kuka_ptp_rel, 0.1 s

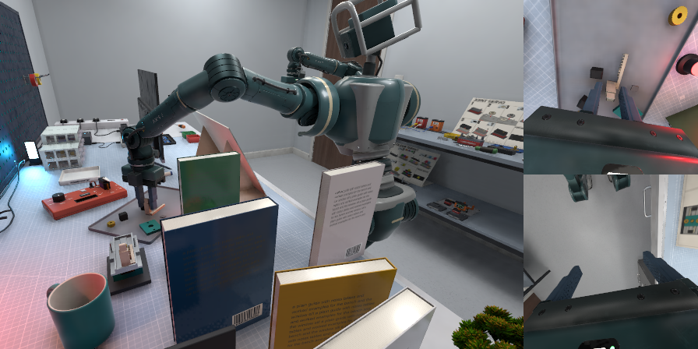R joints 109 11 -83 87 -71 101 -101, 416 15 289, 0 0 -100, 0 100 0, 110. L joints 37 112 -81 79 120 -56 92, 171 704 40, 0 0 -100, -72 -69 0, 31. Torso joints 303. Base. Camera -589 766 432, 79 -48 -38, -50 -86 5

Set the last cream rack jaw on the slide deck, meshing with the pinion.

L: GRIP(0.0)
